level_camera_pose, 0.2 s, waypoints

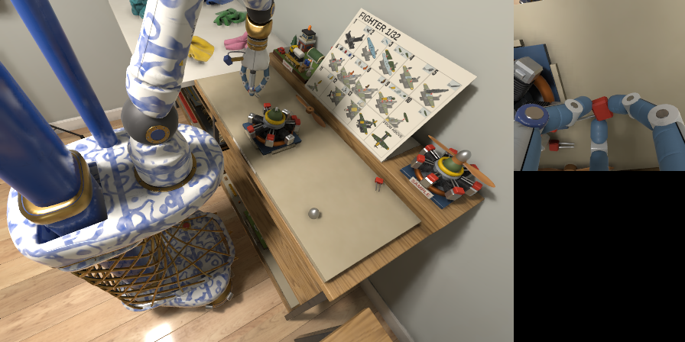R 38 503 732, 1 100 1, 16 -1 99, 18, tips 0 -17 146, 16 9 147, -14 8 146. Base. Camera 1451, 8 80 60, 99 -10 0
R509626433501600501516499599018t500500500i500500500m500500500 B500500500

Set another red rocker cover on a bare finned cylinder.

R510623421500600500498500600003t500508496i489493494m509496496
